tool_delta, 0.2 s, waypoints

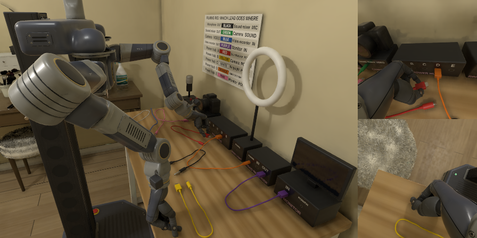R -3 542 423, 69 71 -16, -72 64 -25, 0, tips 30 55 118, 19 40 121, 6 45 63, -10 43 56, -22 42 51. L 135 526 951, 34 89 -29, -65 0 -76, 4, tips 15 -34 124, 17 -61 125, 7 -45 63, -10 -43 56, -22 -42 51. Base. Camera 567, 0 43 91, 100 0 0

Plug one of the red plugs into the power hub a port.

R500500500500500500500t492522487i506475482m500500500r499500499l501500501 L495499494506500489496t504472488i504527487m500500500r500500500l500500500
